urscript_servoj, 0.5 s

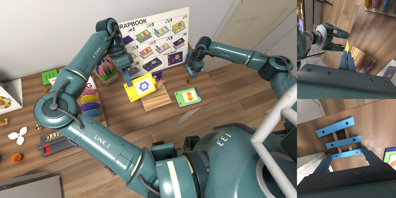R joints 82 17 -96 66 -94 79 -51, 554 -92 876, 0 0 -100, -98 -19 0, 93. L joints 111 50 -112 82 -46 111 -37, 401 285 1084, -58 -20 -79, 74 26 -61, 0. Torso joints 415. Base. Camera 125 271 1596, 35 -10 -93, -17 -98 4
servoj([1.4242, 0.3036, -1.6809, 1.1538, -1.6385, 1.3764, -0.8969]) # right
rq_move(39) # right
servoj([1.9445, 0.8751, -1.9580, 1.4377, -0.8111, 1.9416, -0.6428]) # left
rq_move(254) # left
set_torso([0.415])
set_base([0.000, 0.000, 0.0000])

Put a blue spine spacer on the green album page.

servoj([1.4754, 0.3439, -1.6658, 1.3246, -1.6287, 1.4272, -0.7558]) # right
rq_move(70) # right
servoj([1.9437, 0.8745, -1.9578, 1.4362, -0.8112, 1.9416, -0.6439]) # left
